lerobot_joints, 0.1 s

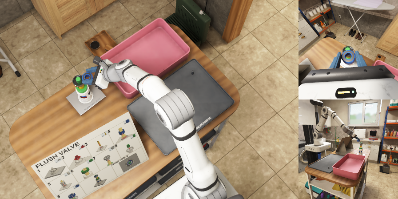R joints 1 29 105 88 32 64, 712 102 254, 60 52 -61, 65 -76 -1, 44. Torso joints 580. Base. Camera 3 266 1654, 32 -21 -93, -58 -81 -2
{"j1.pos": 1.5, "j2.pos": 29.0, "j3.pos": 105.4, "j4.pos": 87.6, "j5.pos": 32.2, "j6.pos": 64.5, "grip.pos": 40, "t1.pos": 579.8, "forward.pos": 0.0, "left.pos": 0.0, "turn_left.pos": 0.0}

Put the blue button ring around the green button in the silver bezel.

{"j1.pos": -1.0, "j2.pos": 31.6, "j3.pos": 100.9, "j4.pos": 86.9, "j5.pos": 30.8, "j6.pos": 67.3, "grip.pos": 31, "t1.pos": 579.8, "forward.pos": -0.1, "left.pos": 0.0, "turn_left.pos": 0.0}
